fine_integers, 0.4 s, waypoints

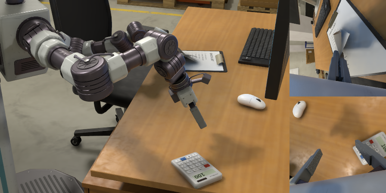R 452 -559 130, 46 -4 -89, -30 -95 -11, 104. L 743 25 69, 85 -1 -53, -53 1 -85, 2. Camera -318 -1574 913, 43 76 -50, 87 -49 0
45247,-55850,12969,-29753,4953,-7414,10400,74293,2495,6895,-15944,16241,-8972,186

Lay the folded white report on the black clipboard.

47665,-56655,11469,-28624,9581,-7533,10400,73750,2337,4495,-15925,16254,-8976,2399
